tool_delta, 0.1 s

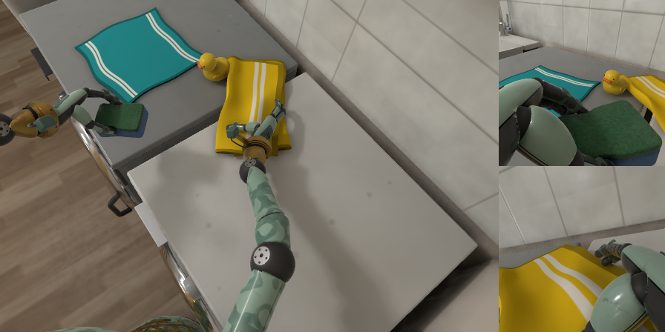R 44 687 483, -44 45 78, 85 -6 52, 81, tips 13 -31 89, 18 110 90, 3 111 91. L -243 579 387, 74 67 3, 0 4 -100, 49, tips 13 -6 104, 18 -68 106, 4 -69 105. Camera 710, 5 90 44, 100 -6 0

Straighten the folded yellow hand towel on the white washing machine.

R495497502499500501500t500500500i500500500m499499500 L500500500500500500485t501496500i500502500m500503499
